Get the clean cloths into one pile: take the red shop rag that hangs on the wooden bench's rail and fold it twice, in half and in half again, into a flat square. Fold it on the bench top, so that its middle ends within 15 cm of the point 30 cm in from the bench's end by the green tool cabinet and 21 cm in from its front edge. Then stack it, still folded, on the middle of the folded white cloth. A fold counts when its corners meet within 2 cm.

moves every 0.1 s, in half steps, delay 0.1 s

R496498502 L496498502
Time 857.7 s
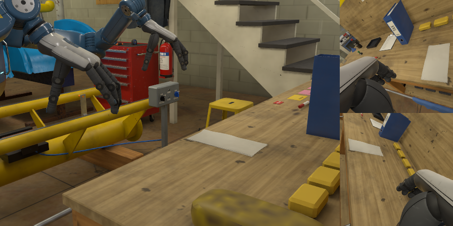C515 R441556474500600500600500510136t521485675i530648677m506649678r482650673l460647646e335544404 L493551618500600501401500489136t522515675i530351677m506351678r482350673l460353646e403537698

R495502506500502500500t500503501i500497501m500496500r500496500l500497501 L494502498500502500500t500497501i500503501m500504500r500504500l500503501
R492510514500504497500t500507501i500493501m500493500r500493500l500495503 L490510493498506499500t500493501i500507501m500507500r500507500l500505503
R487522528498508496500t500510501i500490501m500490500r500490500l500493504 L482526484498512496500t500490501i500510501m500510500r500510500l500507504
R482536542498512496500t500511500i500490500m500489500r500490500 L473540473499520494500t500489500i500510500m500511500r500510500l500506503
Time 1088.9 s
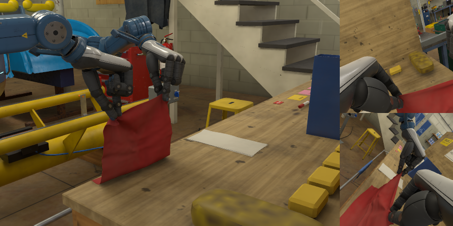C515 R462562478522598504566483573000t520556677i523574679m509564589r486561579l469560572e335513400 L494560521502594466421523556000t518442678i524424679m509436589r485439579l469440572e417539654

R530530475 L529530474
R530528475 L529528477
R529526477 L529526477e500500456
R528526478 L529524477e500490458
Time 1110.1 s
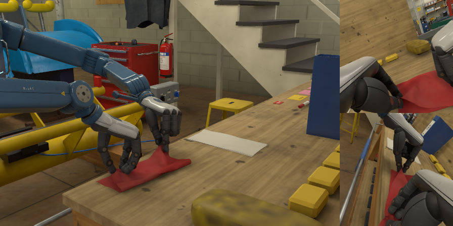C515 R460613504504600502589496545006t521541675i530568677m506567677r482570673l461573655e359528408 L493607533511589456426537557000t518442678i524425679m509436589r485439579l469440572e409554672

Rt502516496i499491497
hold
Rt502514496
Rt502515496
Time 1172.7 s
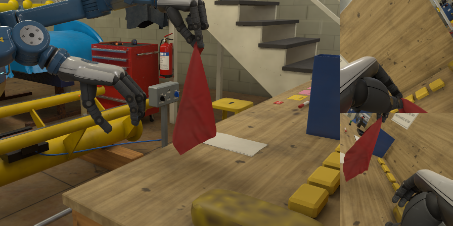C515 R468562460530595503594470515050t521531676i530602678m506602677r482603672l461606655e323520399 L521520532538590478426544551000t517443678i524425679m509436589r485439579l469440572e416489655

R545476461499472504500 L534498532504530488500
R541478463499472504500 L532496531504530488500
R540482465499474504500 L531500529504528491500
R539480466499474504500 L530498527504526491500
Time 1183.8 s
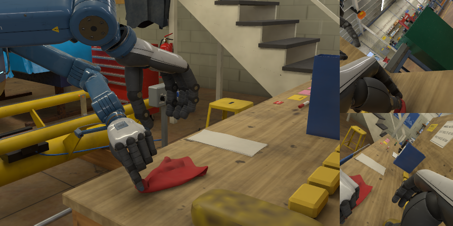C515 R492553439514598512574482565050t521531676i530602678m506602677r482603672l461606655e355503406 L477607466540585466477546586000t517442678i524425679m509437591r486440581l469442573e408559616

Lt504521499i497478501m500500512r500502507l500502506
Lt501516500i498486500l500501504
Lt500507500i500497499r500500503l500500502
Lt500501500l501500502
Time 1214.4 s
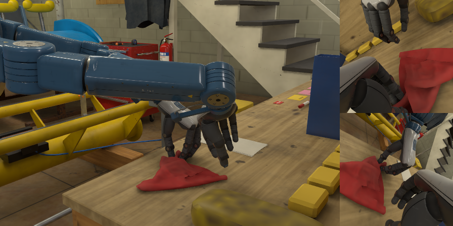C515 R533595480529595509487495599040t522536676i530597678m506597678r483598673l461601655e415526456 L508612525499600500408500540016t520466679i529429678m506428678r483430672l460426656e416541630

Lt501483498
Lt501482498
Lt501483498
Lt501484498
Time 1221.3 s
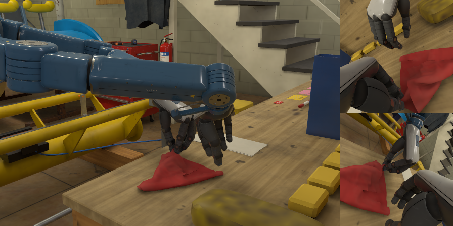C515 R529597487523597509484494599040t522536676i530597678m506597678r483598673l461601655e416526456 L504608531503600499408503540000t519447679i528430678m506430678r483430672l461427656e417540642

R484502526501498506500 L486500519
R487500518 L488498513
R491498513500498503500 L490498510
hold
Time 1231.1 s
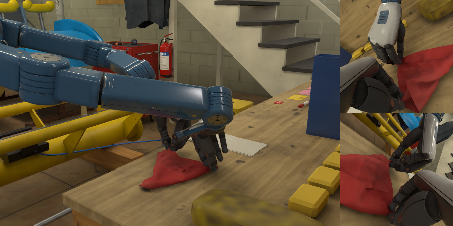C515 R529612505526595516470492595000t521555677i530577678m506573678r483574673l461577655e419535465 L500609536502600499408502540000t519447679i528430678m506430678r483430672l461427656e417541647

Rt501506500i500494500
R494500501t501508499i500494499
R494494501t501514495i499491497m500497498
R496486502t503524491i499486495m501494497
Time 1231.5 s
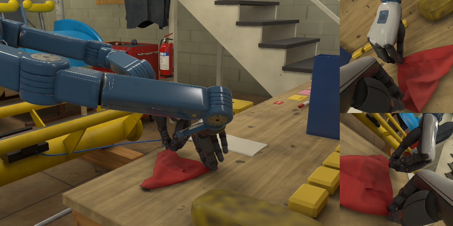C515 R529612505526595517471492595000t521556678i530575679m506570679r483571673l460573655e419535465 L500609536502600499408502540000t519447679i528430678m506430678r483430672l461427656e417541647

R495478504t503528489i498483493m501494496
R493472503t503520493i499486495m501496498
R494470501t502515495i498489496m500498499
R496470502
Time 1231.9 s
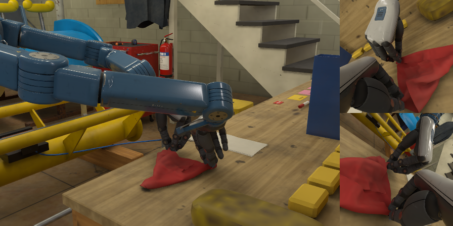C515 R529609505526595516470492595000t521559677i531575679m506568677r483570673l460573655e418533463 L501609536502600499408502540000t519447679i528430678m506430678r483430672l461427656e417541647

R496480502i498488496
hold
hold
hold
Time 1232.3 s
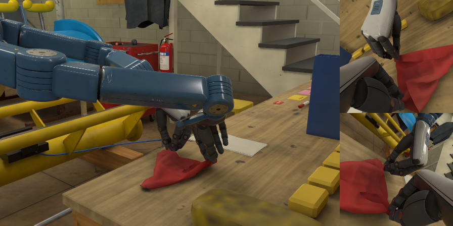C515 R529605505526595516471492595000t520559677i530576680m506569678r483570673l460573655e418532462 L500609536502600499408502540000t519447679i528430678m506430678r483430672l461427656e417541647

hold
hold
hold
hold
hold
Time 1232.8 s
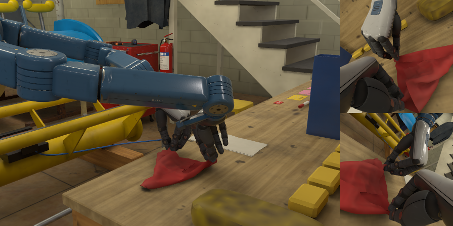C515 R529605505526595516471492595000t520560677i530576680m506569678r483570673l460573655e418532462 L500609536502600499408502540000t519447679i528430678m506430678r483430672l461427656e417541647

hold
hold
hold
hold
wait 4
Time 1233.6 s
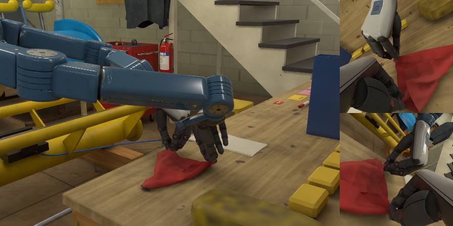C515 R529605505526595516471492595000t520560677i530576680m506569678r483570673l460573655e418532462 L500609536502600499408502540000t519447679i528430678m506430678r483430672l461427656e417541647

hold
hold
hold
hold
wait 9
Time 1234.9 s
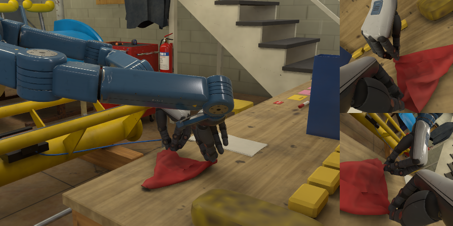C515 R529605505526595516471492595000t520560677i530575680m506569678r483570673l460573655e418532462 L500609536502600499408502540000t519447679i528430678m506430678r483430672l461427656e417541647

hold
Rt502515495i499490496m500496498
Rt502518493i499488495m500495497
Rt503520493i498486495m501494497
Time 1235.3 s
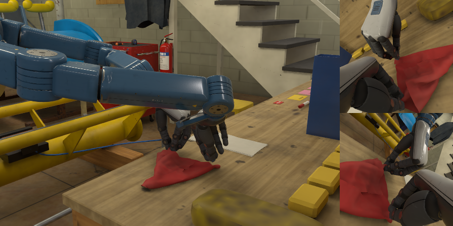C515 R529605505526595516471492595000t521561676i530574679m505570678r483570673l460573655e418532462 L500609536502600499408502540000t519447679i528430678m506430678r483430672l461427656e417541647

Rt501498500i499499499m501504500r500503500l500503500
hold
Ri500499499m500503500
hold
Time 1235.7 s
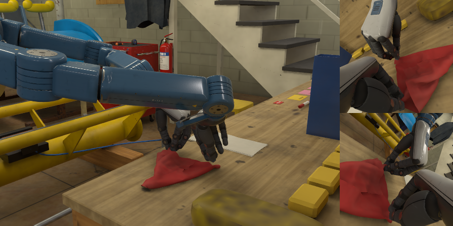C515 R529605505526595516471492595000t520558677i529572678m506572678r483573673l460575655e418532462 L500609536502600499408502540000t519447679i528430678m506430678r483430672l461427656e417541647

Rt502505498i501501499m500499499
Rt502503499i501502500
hold
Rt502504499
Ri500503500
Ri500503500
Rt501504499i500503500
hold
Rt501503499i501503500
Ri501503500
Ri501503500
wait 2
Ri500504500
Ri500504500
Ri500504500
Ri501504500
Ri501504500
Ri501504500
Ri501504500
Ri500504500
Ri500504500
Rt501503498i500504500
Ri501504500
Ri501504500
Rt501504499i501504500
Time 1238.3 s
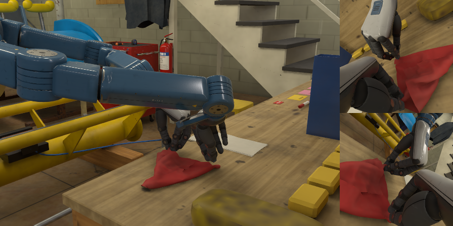C515 R529605505526595516471492595000t519557676i530570678m506572677r483573673l460576655e418532462 L500609536502600499408502540000t519447679i528430678m506430678r483430672l461427656e417541647

Ri501504500
Ri501504500
Ri500504500
Ri500504500
Ri500504500
Ri501504500
Ri501504500
Ri501504500
Rt501503499i501504500
Ri501504500
Ri501504500
Ri500504500
Ri500505500
hold
Rt501503499i501503499
Ri500501500
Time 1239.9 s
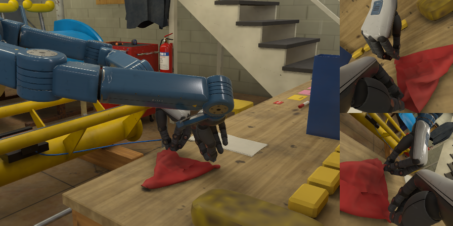C515 R529605505526595516471492595000t519558675i531574678m506573677r483573673l460576655e418532462 L500609536502600499408502540000t519447679i528430678m506430678r483430672l461427656e417541647

Rt501507498i499496499m500498500
Rt502517494i498491497m500496498
Rt503525490i498486495m500493497
Rt502517494i499491497m500495498
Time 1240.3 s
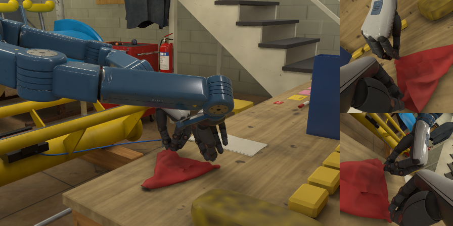C515 R529605505526595516471492595000t520561675i531574678m506572677r483573673l460576655e418532462 L500609536502600499408502540000t519447679i528430678m506430678r483430672l461427656e417541647

Rt501507497i500495498m500498499
Rt500499500i500499500m501500500
Rt500498500i500501500m501500500
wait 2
Ri500499500m499499500
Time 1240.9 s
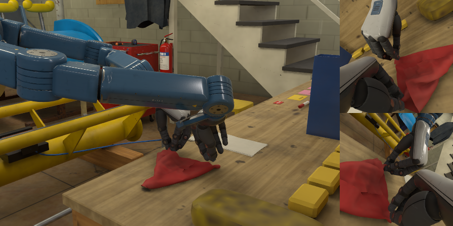C515 R529605505526595516471492595000t520559675i531575678m506573678r483573673l460576655e418532462 L500609536502600499408502540000t519447679i528430678m506430678r483430672l461427656e417541647

hold
Rt499501500
hold
hold
Ri499499499
hold
Rt499502500i499498499
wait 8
Rt499502500
Ri500497499
hold
hold
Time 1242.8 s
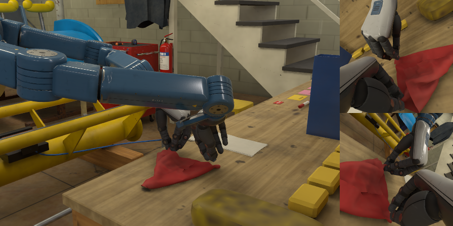C515 R529605505526595516471492595000t518560676i531574678m505573678r483573673l460576655e418532462 L500609536502600499408502540000t519447679i528430678m506430678r483430672l461427656e417541647

hold
hold
Ri499497499
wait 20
R497492500r500501500
R498486499t500496500i500503500m500505500r499506500l500506501
R499478494t499480502i500515502m500516501r500513500l499514501
R501474491500502500500t500475502i501526501m499530500r500529501l499528501
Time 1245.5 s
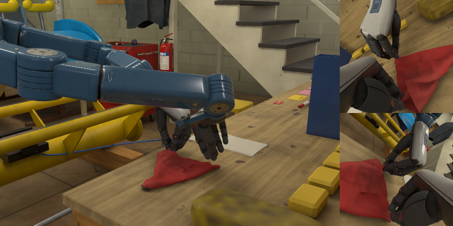C515 R530604505526595516470492595000t518558676i530575678m505575678r482577673l460579656e418531462 L501609536502600499408502540000t519447679i528430678m506430678r483430672l461427656e417541647

R500474490499506502500t500470500i499522500m501523499r501522500l501525499
R496476492500512503500t501482499i499516499m501515499
R493480493501522506500t501490499i499509499m501507500r500508499l501508499e492492484
R492486494501528506500t502498499e489494475
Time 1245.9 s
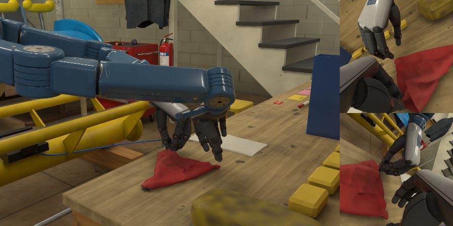C515 R530599502525596515477491597054t518527677i529602678m506603678r483601673l461607655e418529460 L501609536502600499408502540000t519447679i528430678m506430678r483430672l461427656e417541647

R490488493501530508500t502500500e481498474
R487492493501532508500e481500472
R489492495503534507500e482498470
R489492495503532507500e481496474
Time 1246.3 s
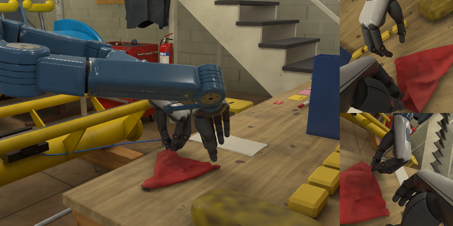C515 R529598500522597509502490600058t520527677i529605678m506606678r482607673l461610655e412527451 L501609536502600499408502540000t519447679i528430678m506430678r483430672l461427656e417541647

R489490495503532507500t501500500e486494478
R489490495501532508500e482492480
R491492496501534508500e487492483
R491494496503534507500e487492483
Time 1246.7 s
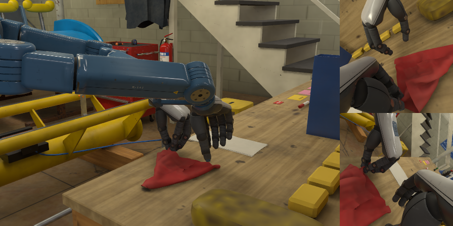C515 R527597498517598505527491596058t521527677i529606678m506606678r482607673l461610655e407524443 L500609536502600499408502540000t519447679i528430678m506430678r483430672l461427656e417541647

R493496500503532507500e493490490
R493498503503532507500
R494504508501532508500
R496506509500532507500
